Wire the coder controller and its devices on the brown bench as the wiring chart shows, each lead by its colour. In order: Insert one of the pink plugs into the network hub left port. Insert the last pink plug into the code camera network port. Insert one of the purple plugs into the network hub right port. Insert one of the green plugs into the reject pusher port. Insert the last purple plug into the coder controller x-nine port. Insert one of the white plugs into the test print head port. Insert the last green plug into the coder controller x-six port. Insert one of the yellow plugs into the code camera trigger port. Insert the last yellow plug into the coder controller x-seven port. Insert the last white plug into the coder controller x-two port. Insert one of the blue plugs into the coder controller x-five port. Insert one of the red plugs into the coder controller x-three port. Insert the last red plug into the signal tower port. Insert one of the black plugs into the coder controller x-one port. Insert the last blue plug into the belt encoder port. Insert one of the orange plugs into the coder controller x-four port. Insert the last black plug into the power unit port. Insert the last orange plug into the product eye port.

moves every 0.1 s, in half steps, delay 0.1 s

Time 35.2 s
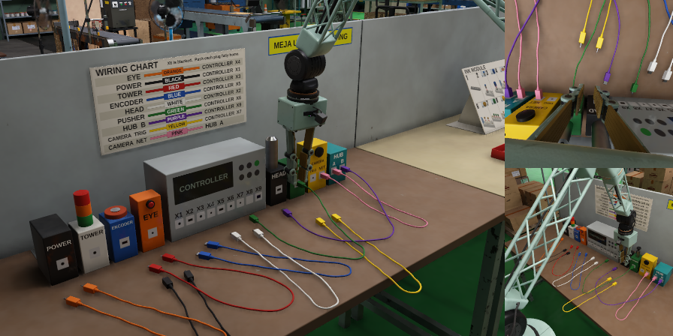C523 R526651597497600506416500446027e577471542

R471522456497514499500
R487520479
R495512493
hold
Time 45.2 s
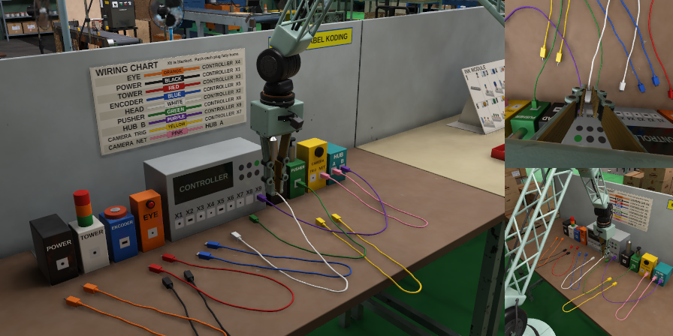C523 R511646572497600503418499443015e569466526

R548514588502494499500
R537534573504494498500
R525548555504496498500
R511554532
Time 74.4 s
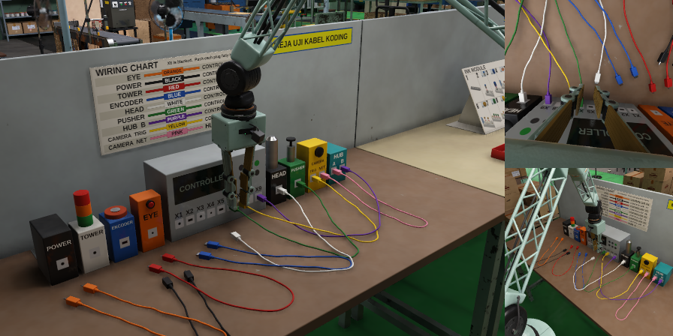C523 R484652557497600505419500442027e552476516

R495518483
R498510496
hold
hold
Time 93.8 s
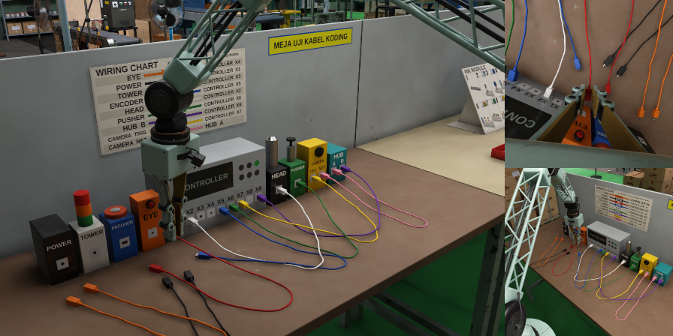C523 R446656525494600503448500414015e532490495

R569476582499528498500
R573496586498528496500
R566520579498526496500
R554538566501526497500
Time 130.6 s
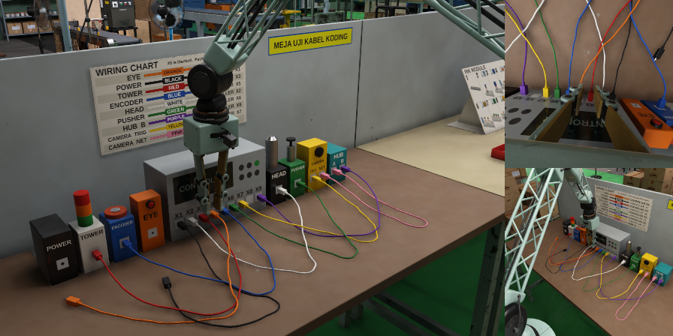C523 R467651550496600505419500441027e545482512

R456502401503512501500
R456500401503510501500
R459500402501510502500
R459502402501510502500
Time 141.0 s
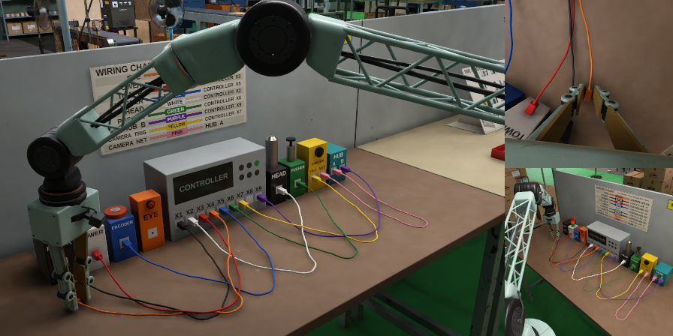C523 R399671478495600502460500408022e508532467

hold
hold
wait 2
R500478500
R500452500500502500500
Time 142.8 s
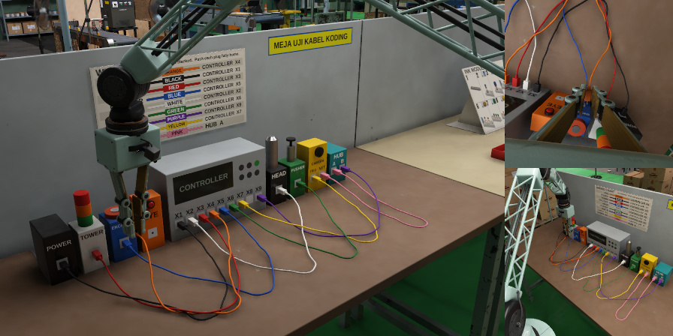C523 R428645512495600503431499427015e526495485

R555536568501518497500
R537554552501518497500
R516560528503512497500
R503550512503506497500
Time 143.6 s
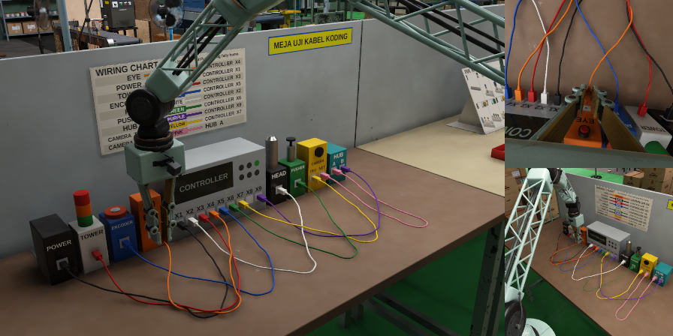C523 R438660527498600504422501438015e527500496

R495502504501500502500
hold
hold
hold
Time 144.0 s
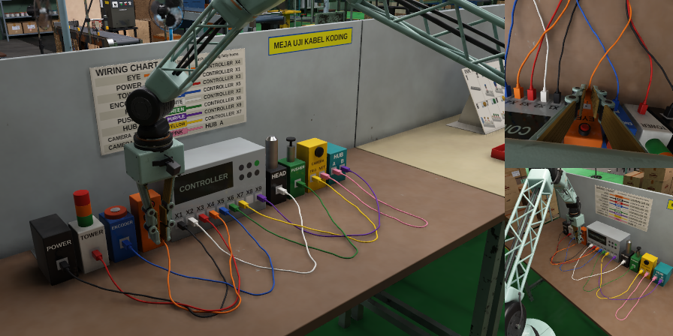C523 R437660528497600504422500438015e526501497

hold
R499500503
R497502508
R496502510
R495500509
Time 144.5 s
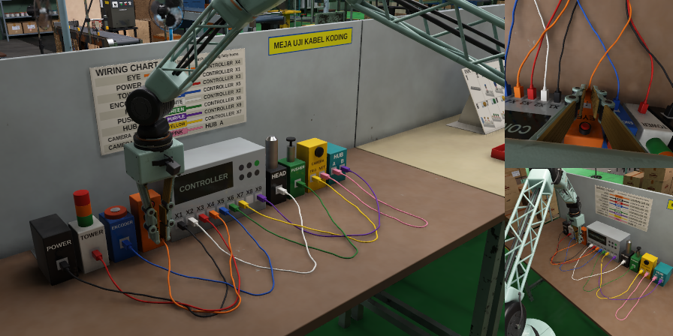C523 R436660529497600504422500438015e526501497

R494498507
R492500508
R491500510
R491500510
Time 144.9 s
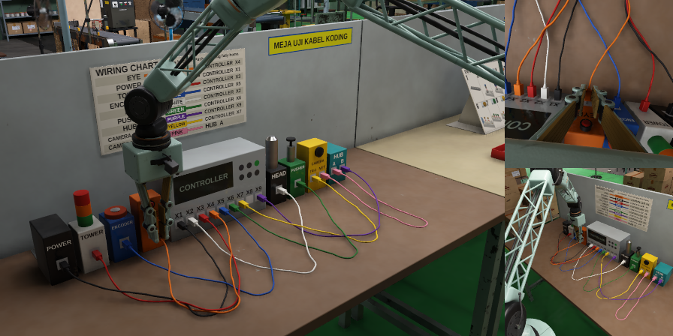C523 R435660531497600504422500438015e526503498

R491500510
R491500510
R490500513
R488500514
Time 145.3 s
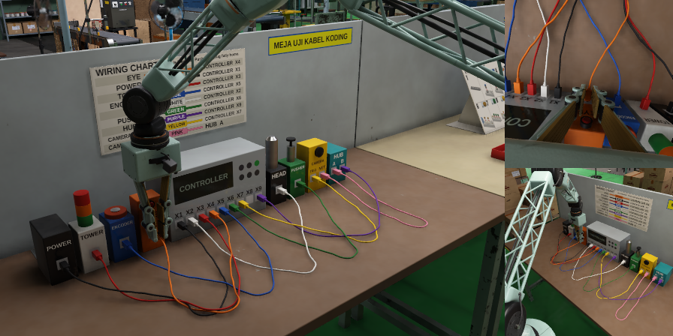C523 R434660532498600504422501438015e525504499

hold
hold
hold
R497500503
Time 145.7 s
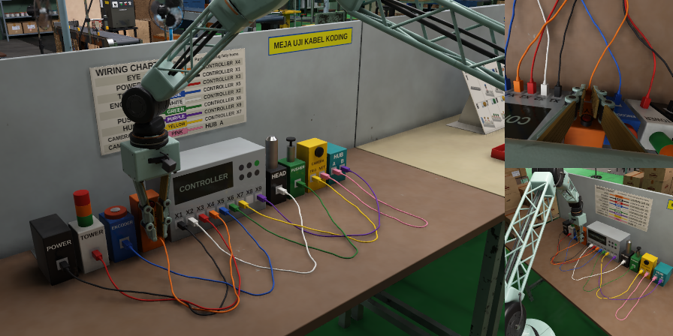C523 R434660532498600504422500438015e525505499

R500500500501500502515
R500500500501500502508
hold
hold
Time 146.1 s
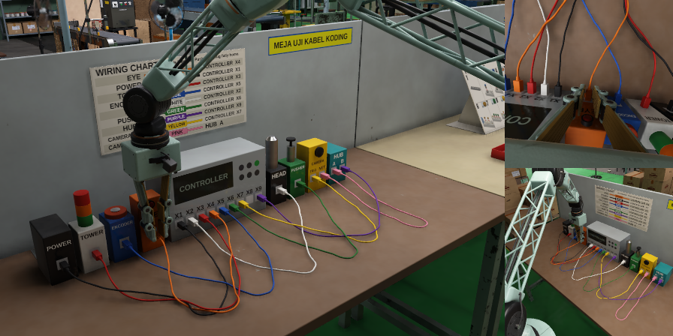C523 R434660532497600504422500438027e525504499

hold
hold
R500496500
R501478497
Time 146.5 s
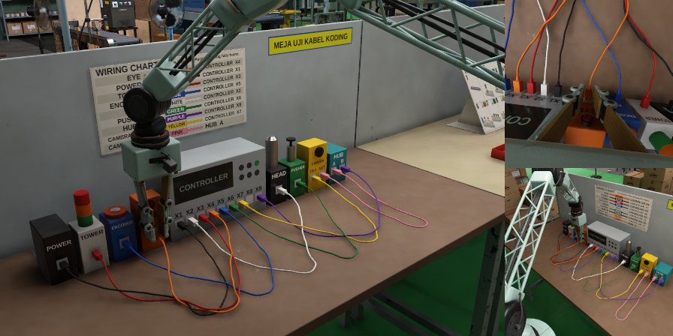C523 R434660532497600504422500438023e526504499

R506456493500500500540
R517430480500500500540
R530418463499500498540
R541416448498500496540
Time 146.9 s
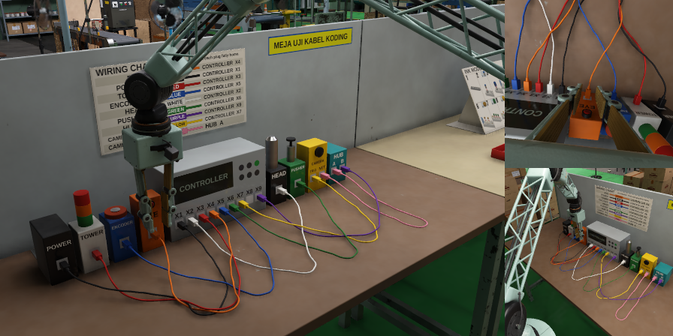C523 R436649529496600504422499438043e529497497

R547422437496500495540
R550428433
R551430435496500495500
R546440444495500493500
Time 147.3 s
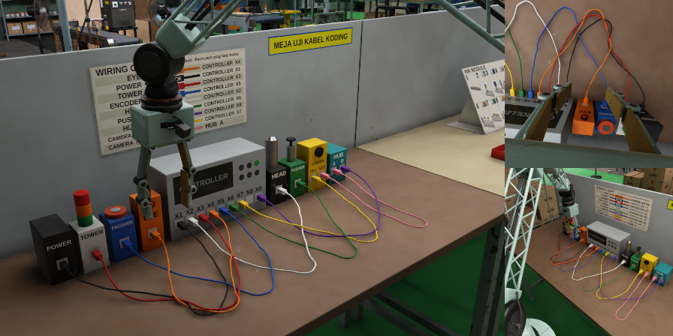C523 R446633516496600503422499438090e538479489

R536452452
R525468466495500493500
R519478477495500493500
R510490492
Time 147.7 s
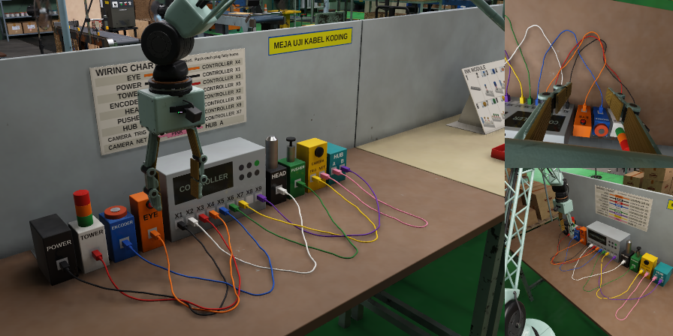C523 R453623507498600501422499438090e546468483

hold
hold
hold
hold
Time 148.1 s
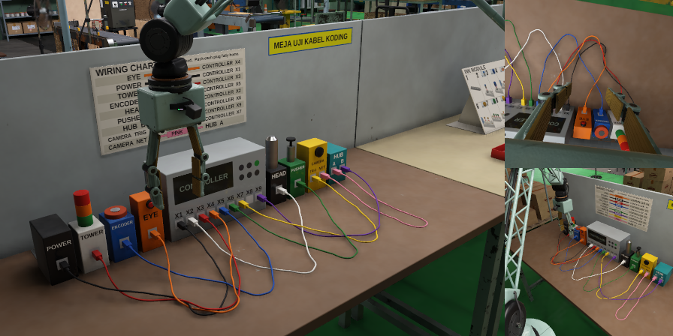C523 R454623507500600500422500438090e546467483

hold
hold
hold
hold
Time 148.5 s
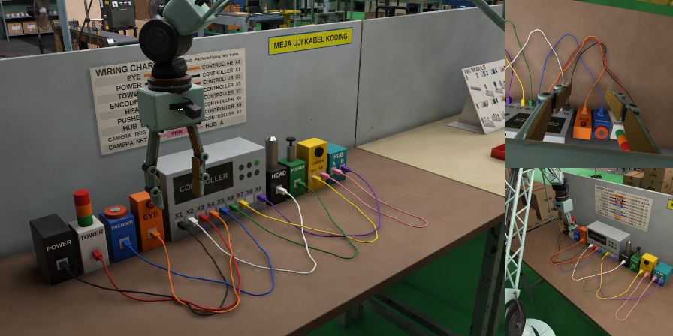C523 R454623507500600500422500438090e546468483

hold
hold
hold
hold
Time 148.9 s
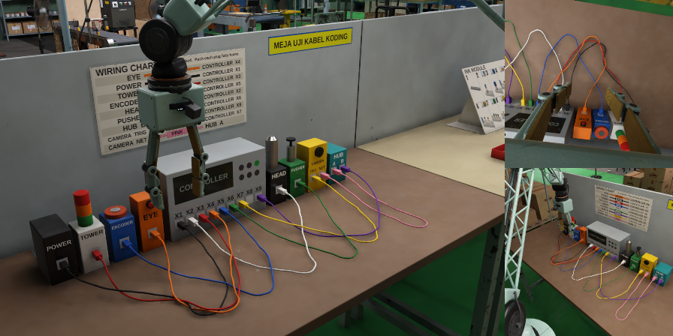C523 R454623507500600500422500438090e546468483

done
